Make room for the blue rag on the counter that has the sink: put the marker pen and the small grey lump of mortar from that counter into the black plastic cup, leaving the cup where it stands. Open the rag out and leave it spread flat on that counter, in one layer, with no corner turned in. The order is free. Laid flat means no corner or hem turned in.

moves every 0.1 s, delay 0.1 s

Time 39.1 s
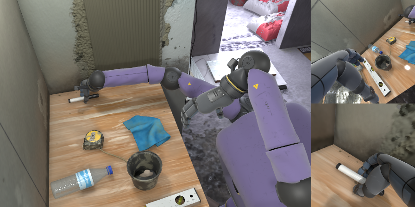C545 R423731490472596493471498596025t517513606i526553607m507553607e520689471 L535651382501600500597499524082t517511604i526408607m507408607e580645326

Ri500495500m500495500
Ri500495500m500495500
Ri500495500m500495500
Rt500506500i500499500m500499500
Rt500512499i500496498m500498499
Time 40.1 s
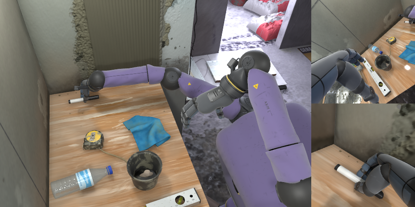C545 R423731490472596493471498596011t517519605i526545606m507545606e520690471 L535651382501600500597500524082t517511604i526408607m507408607e580645326

hold
hold
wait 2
R503496498
R504493497
R506486495t500514497i500491495m500494497
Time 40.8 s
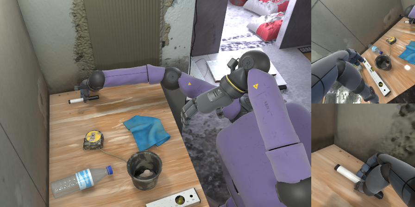C545 R423730489472596493471499596010t517519606i526545607m507545607e520689471 L535651382501600500597499524082t517511604i526408607m507408607e580645326

R509479492501498500500t500511498i500492496m500495498
R513475489501495499500
R515475487501491498500
R517477485502487497500
R518479482502484497500
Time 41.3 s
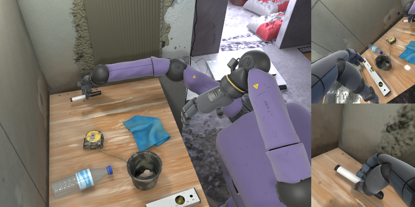C545 R429719483475597491459498591011t517519606i526545607m507545607e526679476 L535651382501600500597499524082t517511604i526408607m507408607e580645326

R519480481502483496500
R519480481502482496500
R519480481502482496500
R519481481502482496500
R519482480503482496500
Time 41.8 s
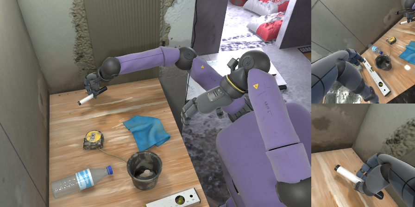C545 R438709473486598489431498573011t517519606i526545607m507545607e534673484 L535651382501600500597499524082t517511604i526408607m507408607e580645326

R518483480504482497500
R518484479505483498500
R519487478506483499500
R519490477508484500500
R518491476509484500500
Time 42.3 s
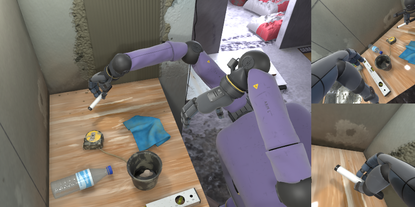C545 R448703462491600496412494547011t517519606i526545607m507545607e540669488 L535651382501600500597499524082t517511604i526408607m507408607e580645326

R518492476509484501500
R518492476509484501500
R518492477509484501500
R518492476509484501500
R518492476509484501500
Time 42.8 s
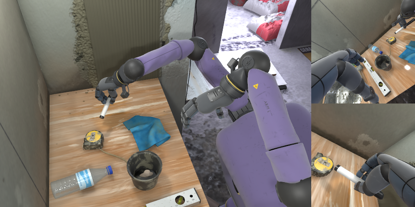C545 R456699450489599511402487517011t517519606i526545607m507545607e544665488 L535651382501600500597499524082t517511604i526408607m507408607e580645326

R518492476509484501500
R519492476509484501500
R519493476509484501500
R518493477509484501500
R518492477509484501500
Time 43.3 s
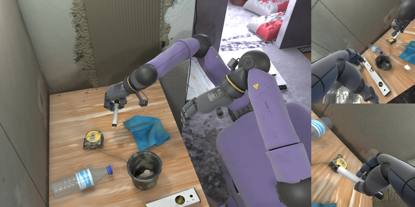C545 R465696437481596523402485484011t517519606i526545607m507545607e547662487 L535651382501600500597499524082t517511604i526408607m507408607e580645326

R519492476509484501500
R519492476509484501500
R519492476509484501500
R518493477509484501500
R518494476509484502500
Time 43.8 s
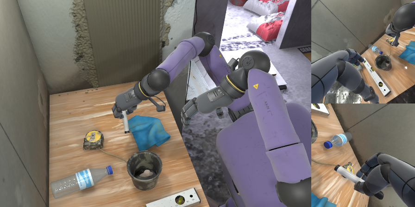C545 R474692425471590532412488454011t517519606i526545607m507545607e549658485 L535651382501600500597499524082t517511604i526408607m507408607e580645326

R517494475508484503500
R515495474507484504500e496499494
R513497473506483504500e494501494
R512499472505483505500e489505495
R511499471504483506500e488507496
